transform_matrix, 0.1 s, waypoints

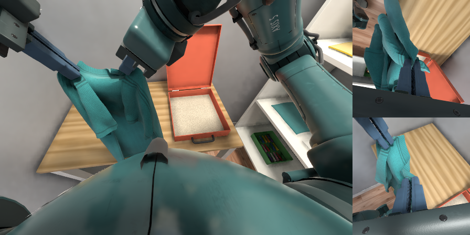R 329 54 414, 39 63 -67, 92 -34 22, 5. L 329 160 413, 27 -18 -94, 94 25 23, 3. Base. Camera 103 -10 533, 60 -8 -80, -13 -99 0
right matrix: 0.092 0.916 0.390 0.329 0.703 -0.337 0.626 0.054 0.705 0.217 -0.675 0.414; gripper: 0.005
left matrix: -0.196 0.941 0.275 0.329 0.951 0.251 -0.183 0.160 -0.241 0.226 -0.944 0.413; gripper: 0.003
base: 0.000 0.000 0.000

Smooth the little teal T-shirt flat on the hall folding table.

right matrix: 0.056 0.910 0.410 0.349 0.725 -0.320 0.610 0.051 0.686 0.263 -0.678 0.394; gripper: 0.006
left matrix: -0.178 0.940 0.292 0.349 0.953 0.239 -0.187 0.158 -0.246 0.245 -0.938 0.393; gripper: 0.000
